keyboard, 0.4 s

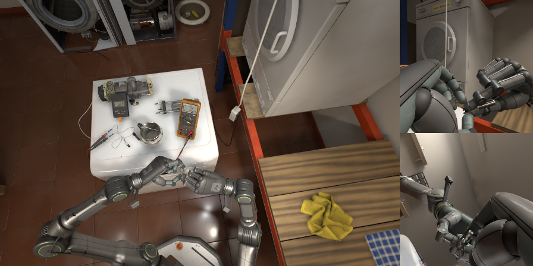R -59 856 164, -81 35 46, -50 -82 -26, 0, tips 18 47 147, 19 67 149, 8 54 75, -12 51 67, -26 49 61. L -65 866 174, 80 59 -3, -42 52 -74, 9, tips 21 -37 128, 21 -75 130, 8 -52 88, -12 -47 78, -26 -47 70. Camera 965, 1 93 38, 100 -1 0

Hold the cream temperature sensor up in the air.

L> a35 r2 w20 i3 e1 j2 x1 little 1 1 1
